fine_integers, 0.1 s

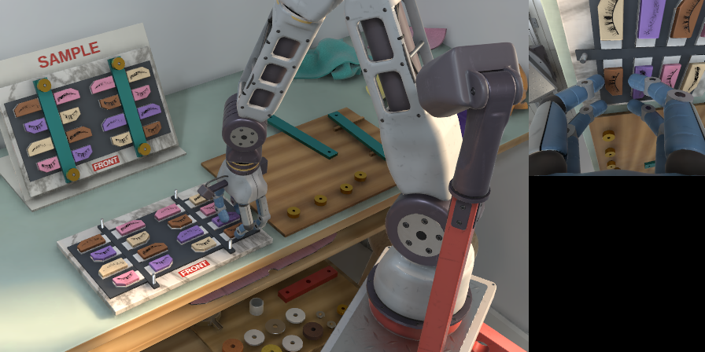R 658 -48 45, 9 -15 -98, 90 -41 14, 28, tips 19 -22 147, 18 22 146, -18 22 146, -18 -21 146. Base. Camera 94 1056 1051, 34 -73 -59, -89 -46 5
65804,-4836,4454,24994,16011,-129,2824,1868,-2230,14652,1842,2194,14637,-1842,2156,14620,-1842,-2149,14622,0,0,0

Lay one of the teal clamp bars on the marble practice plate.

65801,-5045,5252,24710,16599,-55,3374,1868,-2630,14652,1842,2594,14637,-1842,2556,14620,-1842,-2549,14622,8,14,1
